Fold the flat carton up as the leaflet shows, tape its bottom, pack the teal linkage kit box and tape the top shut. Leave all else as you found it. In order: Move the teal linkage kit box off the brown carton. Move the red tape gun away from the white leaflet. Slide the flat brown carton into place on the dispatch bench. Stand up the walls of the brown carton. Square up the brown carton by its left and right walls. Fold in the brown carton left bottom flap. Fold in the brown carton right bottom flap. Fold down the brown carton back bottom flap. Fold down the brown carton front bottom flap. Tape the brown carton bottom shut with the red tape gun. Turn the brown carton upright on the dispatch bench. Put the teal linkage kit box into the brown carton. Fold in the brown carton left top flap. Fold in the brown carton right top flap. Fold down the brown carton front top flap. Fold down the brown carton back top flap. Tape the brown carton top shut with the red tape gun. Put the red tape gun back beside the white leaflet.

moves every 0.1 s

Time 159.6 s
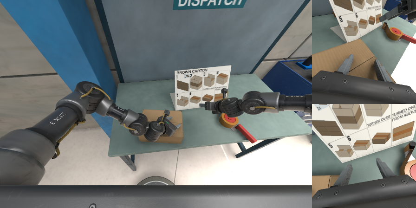C551 R580650370487573568599508510070e634562300 L526659343560557557569500427060e429587328 E500552

R559502508519499499500
R559504501518498499500
R558505495518497499500
R555508487515495499500
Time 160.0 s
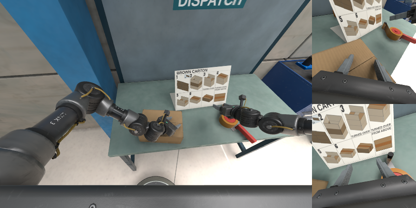C551 R602652369486556582599504514070e645569281 L526659343560557557569500427060e429587328 E500552

R552511480513494500500
R547514473509493500500
R542516467507493500500
R539517463505492500500
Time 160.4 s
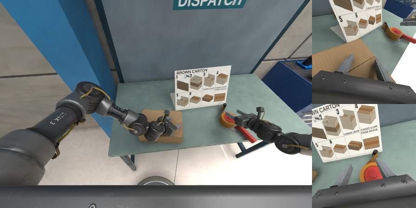C551 R620657358479546586597501523070e649572269 L526659343560557556569500427060e429587328 E500552

R537518460503492500500e506507474
R535518459502492500500e504509477
R535519458501492500500
R535519459501492500500
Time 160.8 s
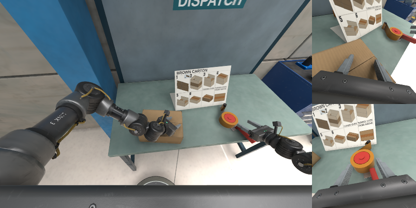C551 R634664341470544585594500534070e651575260 L526659343560557557569500427060e429587328 E500552

R534519461501493500500
R528516467501494500500
R521512475501495500500
R511507487
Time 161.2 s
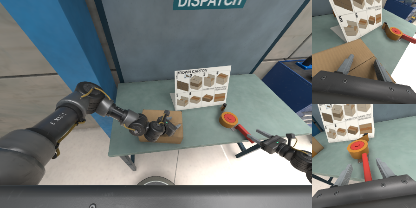C551 R645669329463543583591500541070e650582257 L526659343560557557569500427060e429587328 E500552

hold
hold
hold
hold
hold
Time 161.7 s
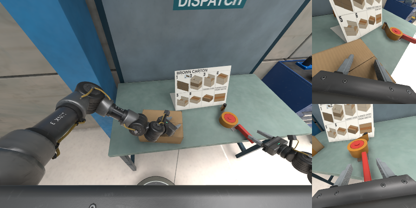C551 R645669328463542583591500541070e650583256 L526659343560557557569500427060e429587328 E500552

hold
R501502502
R501502503
hold
hold
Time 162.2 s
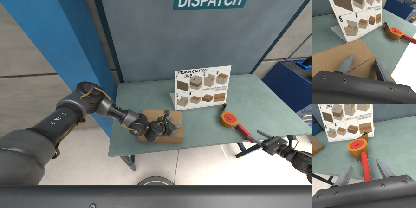C551 R645669329463542583591500541070e650583257 L526659343560557557569500427060e429587328 E500552

hold
R498509505
R496518509500499500500
R494526512
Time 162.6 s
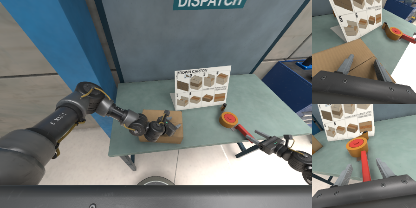C551 R644674331462542582591500542070e648587258 L526659343560557557569500427060e429587329 E500552

R495527512
R495525512
R496522510
R497515507500500500500
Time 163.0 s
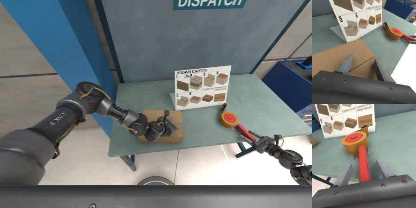C551 R642682334462542582591500542070e642599261 L526659343560557557569500427060e429587328 E500552

R499507503
hold
R501500501500500500460
R500501502500500500460
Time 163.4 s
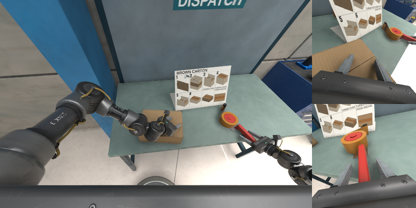C551 R642683334462542582591500542070e641601261 L526659343560557557569500427060e429587328 E500552

R500501502500500500460
R500501502499500500460
R500501501499500500460
R500501501500500500462
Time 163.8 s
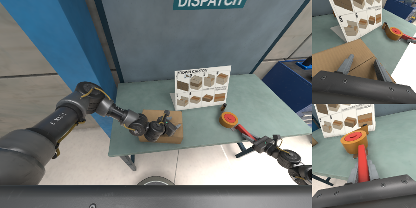C551 R642683335462542582591500542022e641601261 L526659343560557557569500427060e429587328 E500552

hold
R500501501
hold
hold
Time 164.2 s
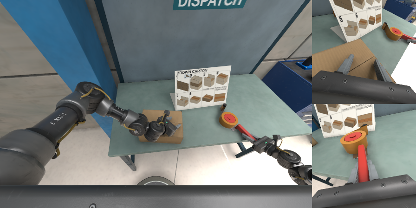C551 R642683335462542582591500542022e641601261 L526659343560557557569500427060e429587328 E500552

R499488502
R497476503499499502500
R488467507495496506500
R475467510492493511500
